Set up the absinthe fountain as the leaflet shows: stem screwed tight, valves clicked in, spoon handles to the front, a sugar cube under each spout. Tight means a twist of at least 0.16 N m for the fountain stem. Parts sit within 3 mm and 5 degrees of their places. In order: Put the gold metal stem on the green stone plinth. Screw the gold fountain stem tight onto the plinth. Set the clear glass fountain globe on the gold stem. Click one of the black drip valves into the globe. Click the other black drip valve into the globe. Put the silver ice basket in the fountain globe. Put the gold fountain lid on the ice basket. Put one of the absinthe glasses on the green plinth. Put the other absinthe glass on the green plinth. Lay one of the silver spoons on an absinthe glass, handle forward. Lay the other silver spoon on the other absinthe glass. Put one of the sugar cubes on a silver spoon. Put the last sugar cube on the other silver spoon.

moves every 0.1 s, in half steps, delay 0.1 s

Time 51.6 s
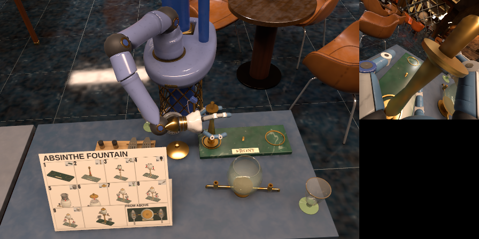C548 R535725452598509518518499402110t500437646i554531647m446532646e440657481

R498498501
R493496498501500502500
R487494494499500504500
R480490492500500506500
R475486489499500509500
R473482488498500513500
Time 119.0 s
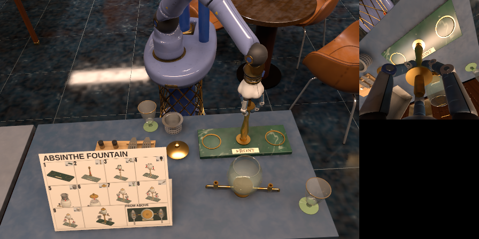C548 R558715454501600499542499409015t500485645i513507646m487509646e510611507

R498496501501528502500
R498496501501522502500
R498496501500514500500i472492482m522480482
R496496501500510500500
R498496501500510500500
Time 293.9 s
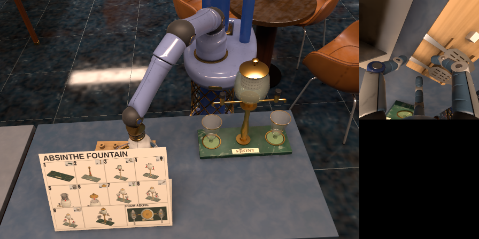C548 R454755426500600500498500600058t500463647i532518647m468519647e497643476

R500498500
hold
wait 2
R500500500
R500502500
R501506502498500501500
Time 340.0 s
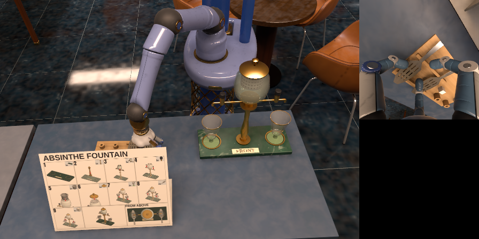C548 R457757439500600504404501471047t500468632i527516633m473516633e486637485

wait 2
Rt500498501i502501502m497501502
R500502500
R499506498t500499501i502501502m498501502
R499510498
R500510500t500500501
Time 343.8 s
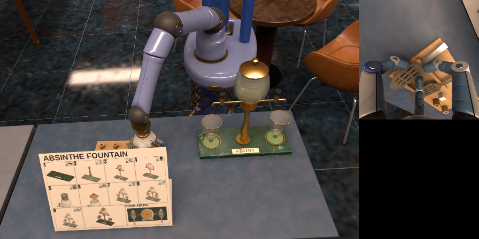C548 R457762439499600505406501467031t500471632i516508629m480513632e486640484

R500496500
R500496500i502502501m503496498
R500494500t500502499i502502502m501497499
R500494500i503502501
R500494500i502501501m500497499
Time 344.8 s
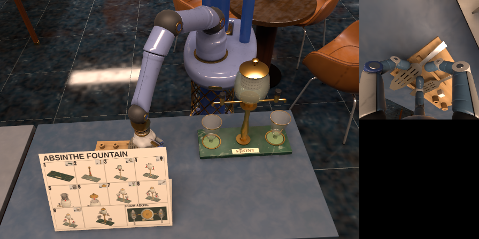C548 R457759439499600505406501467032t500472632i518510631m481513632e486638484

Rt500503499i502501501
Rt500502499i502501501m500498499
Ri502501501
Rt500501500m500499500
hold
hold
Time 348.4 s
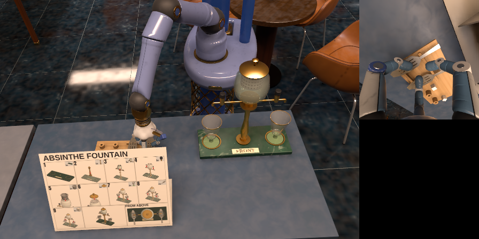C548 R459750439499600491412495453030t500477633i520511633m480511633e485628492

R503490501494492500500
hold
hold
hold
Rt500499501i501501501
Rt500490507i508505507m494503505
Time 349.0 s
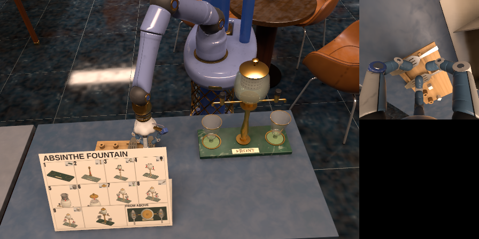C548 R459748439500599486415493448030t500477633i520511633m480511633e484625496

Rt500474514i526515515m474515515
Rt500453514i542524514m458525515
Rt500457507i541523506m458525507
Rt500469500i525514500m475515500
Rt500485497
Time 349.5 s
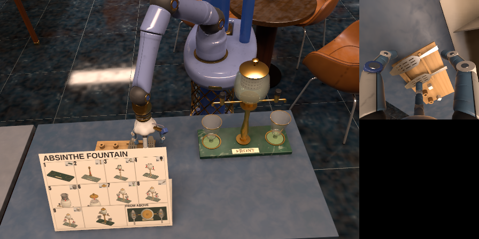C548 R459748439500599486415493448128t500429649i563536649m437536649e484625496

Rt500494498i505503498m494503498
Ri503502499m496502499
Rt500502500i500500499m499500499
Rt500511500i494497500m506496500
R499500498t500513500i490494500m510494500
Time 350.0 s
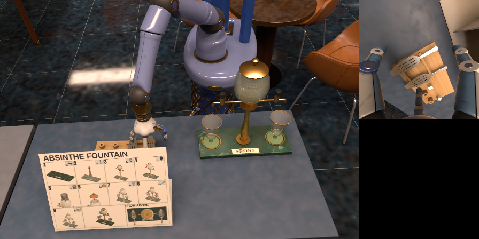C548 R459748439500599486415493448140t500423647i568539647m432539647e484625496

R499502498497500499500t500511500i490494500m510495500
R500504500t500506499i491495499m509495499
R501504502497500499500t500504500i491495500m509495500
R500502500496500501500t500504500i490494500m509494500
R500502500t500505500i489494500m510494500
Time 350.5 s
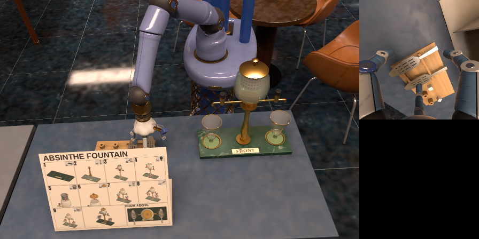C548 R459749439500599484415492448108t500436647i552530647m447530647e483625496

R500502500497500499500t500507500i490494500m510494500
R500502500497500499500t500508500i490494500m510495500
R498502501t500508500i490494500m510494500
R498502501498500501500t500508500i490494500m510494500
R500504500496500501500t500508500i490495500m510494500
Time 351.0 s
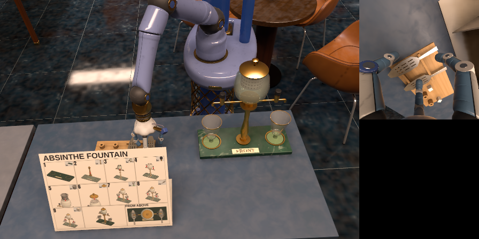C548 R459749439500598482415491448077t500447647i537521647m462522647e482625497

Rt500509500i495498500m505497500
R500502500497500499500t500512500i496498500m505497500
R500502500497500499500t500512500
R500504500t500502500i495497499m505497499
R502502499497500499500t500501500i499499500m501500500
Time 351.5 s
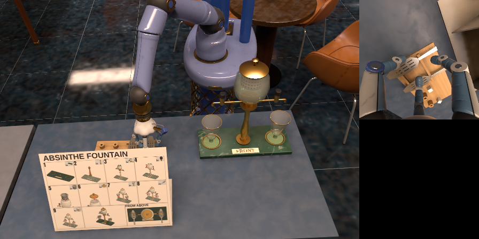C548 R459750439500598480415490449057t500462647i531518647m469518647e481626498

R500502500t500503500
R499502503496500501500
R500504500496500501500
R500504500
R500504500497500499500
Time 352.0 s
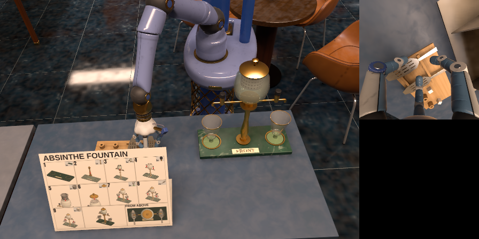C548 R459751439501597477415489449054t500465647i530517647m470518647e479626498

R500502500
R498502501498500501500
R498502501496500501500
R501502502
R501502502497500499500
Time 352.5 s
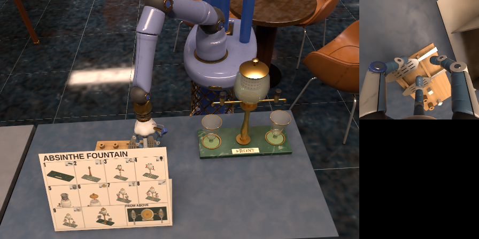C548 R459752439500597475415487449054t500465647i530517647m470518647e478626499

R500504500497500499500
hold
R500502500498500501500
R501502502
R501502502498500501500
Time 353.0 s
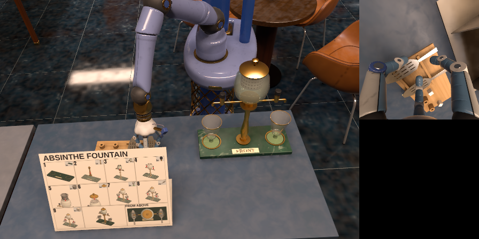C548 R459753439501596473415487450054t500465647i530517647m470518647e477627500

hold
hold
R500500500
R500502500
R500504500
R500506500
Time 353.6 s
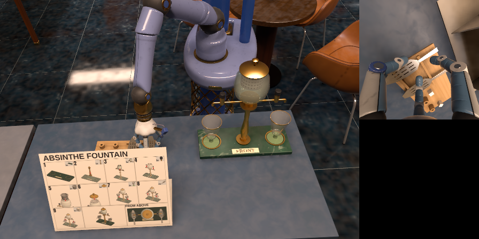C548 R459754439501596473415486450054t500465647i530517647m470518647e477627500

R502508499
R502510499
R501512502
R501512502
R500512500
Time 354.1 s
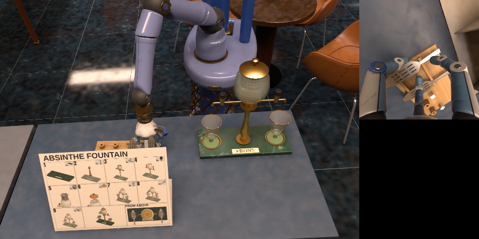C548 R459756439501596473415486450054t500465647i530517647m470518647e476629499

R497510499
R498510501
R501508502
hold
hold
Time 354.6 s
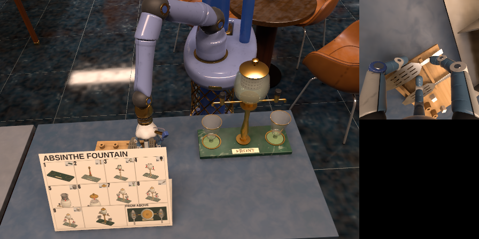C548 R459759439501596473415486450054t500465647i530517647m470518647e475631498

R500500500
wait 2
Rt500505500i496498500m504497500
Rt500506500i495497500m505497500
Rt500506500
Rt500506500i495497500m505497500
Rt500505500i496497500m505497500
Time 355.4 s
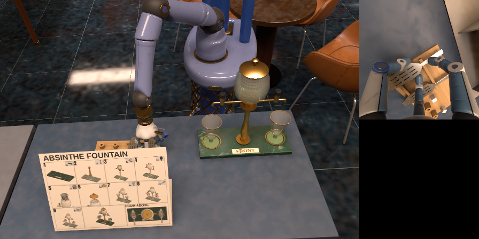C548 R459759439501596473415486450043t500471647i525515647m474515647e475631498

R502500499t500503498i496498498m505497498
Rt500505497i495497497m507495496
hold
Rt500507499i495497499m507493498
Rm505493498
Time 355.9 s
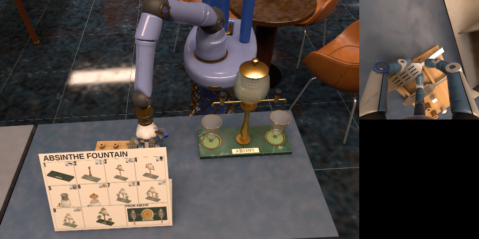C548 R459759439501596473415486450035t500473646i519511644m477516646e476631498

Rt500507498i498499500
hold
hold
Rt500506498m506491497
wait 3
R500498500
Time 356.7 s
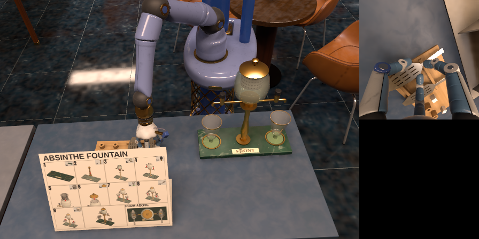C548 R459759439501596473415486450033t500473647i516509644m477516647e476631498

R498496501
R498494501
R500492500499500498500
R500492500
R500492500m505491497
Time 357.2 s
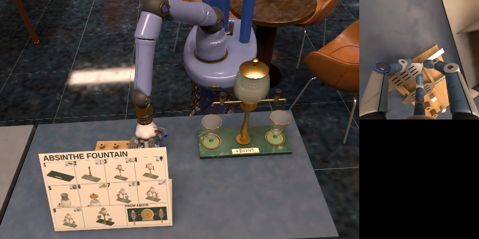C548 R459758439501596472415487450033t500473647i516509644m477515647e475630499

R502490499
R502488499
R500488500
R498492501
R498494501
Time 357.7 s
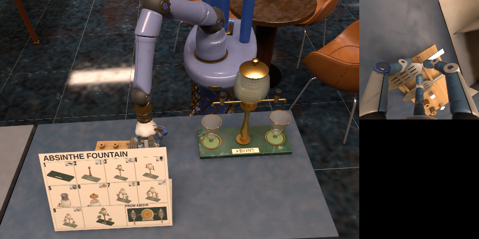C548 R459755439501596472415487450033t500473647i516509644m476515647e476628500

R500494500
hold
R500498500
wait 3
R502494499
R501486497
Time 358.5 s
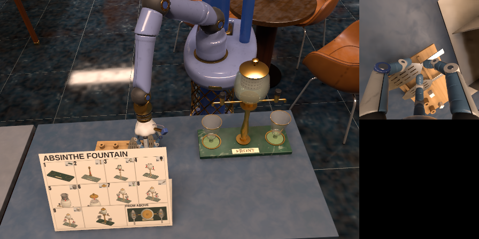C548 R459754439501596472415487450033t500473647i516509644m476515647e476627500

R503480497
R506476498
R507468496
R509462495
R510456492
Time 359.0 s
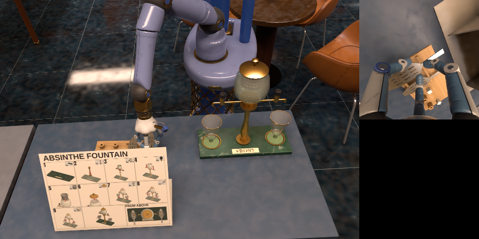C548 R460748438501596472415487450033t500473647i516509644m476515647e479623502

R512452492
R519448487503500501500
R527444485
R536450482504500501500
R542454482506500498500
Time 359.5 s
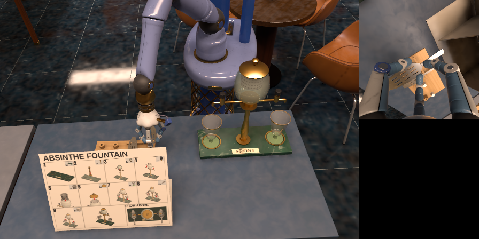C548 R466734435500596473415486450033t500473647i516509644m476515647e488614503

R546456478506500500500
R547456478506500500500
R549458477506500500500
R547460478506500500500
R547460478506498500500
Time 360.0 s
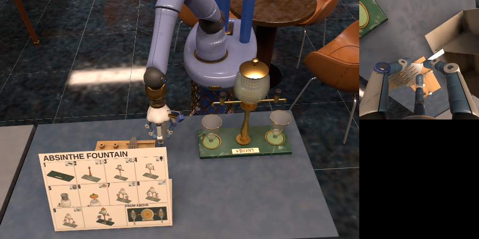C548 R477724430500598478415489449033t500473647i516509644m476515647e497610502

R547460478506498500500
R549460475506500498500
R551462475506500498500
R550468473506500500500
R554474472506500500500
